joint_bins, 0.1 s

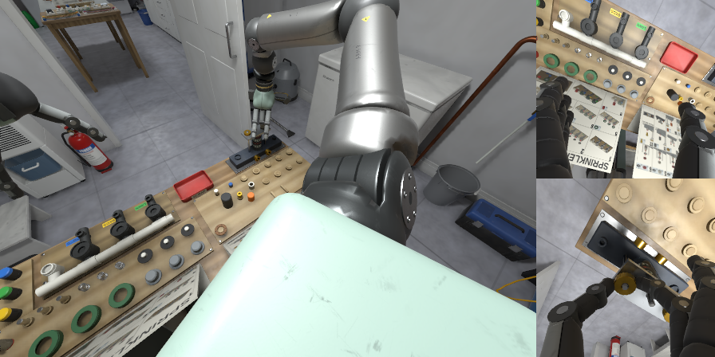R joints -36 114 16 82 -70 23 -14, 464 -614 138, 1 0 -100, -36 93 0, 22, tips 0 -21 145, 23 78 145, 0 18 146, -23 89 140. L joints 134 -14 -122 56 -83 58 -119, 557 -67 363, 0 0 -100, 0 -100 0, 126, tips 0 76 145, 23 -74 147, 0 -74 147, -23 -74 147. Torso joints 728. Camera 95 -66 620, 33 -52 -79, -84 -54 0

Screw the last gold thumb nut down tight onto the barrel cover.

128 128 128 128 128 128 128 58 128 125 128 128 128 128 128 131 129 128 128 128 128 128 128 128 128 128 128 255 128 128 128 128 128 128 128 128 128 128 128 128 128
